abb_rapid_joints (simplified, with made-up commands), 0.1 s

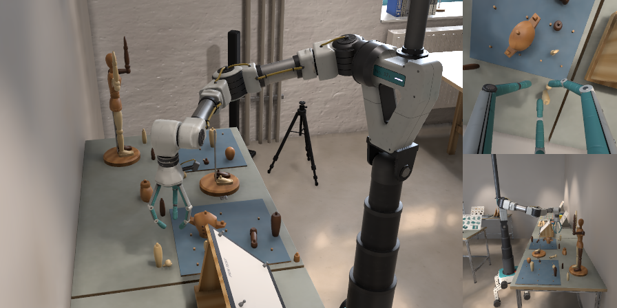R joints 73 35 -81 82 77 -88 -9, 656 -215 122, -1 0 -100, 58 82 -1, 44, tips 0 -28 199, 24 14 200, -25 15 199. Torso joints 497. Base. Camera 1194 1003 1050, -46 -75 -47, -85 52 0
MoveAbsJ [73.3,35.3,-80.7,82.3,76.8,-88.2,-8.7], v10, fine, tool0;
g_MoveTo 44.0;
Set_thumb [0.0,-28.2,199.4];
Set_index [24.2,14.3,199.9];
Set_middle [-25.0,14.5,199.5];
Set_torso [496.5];
Set_base [0.0,0.0,0.0];

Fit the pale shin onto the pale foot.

MoveAbsJ [74.0,26.4,-80.7,66.2,75.9,-86.1,-11.8], v800, fine, tool0;
g_MoveTo 44.3;
Set_thumb [0.0,-28.7,199.3];
Set_index [24.1,14.3,199.9];
Set_middle [-25.4,15.0,198.8];
Set_base [0.0,0.1,0.0];
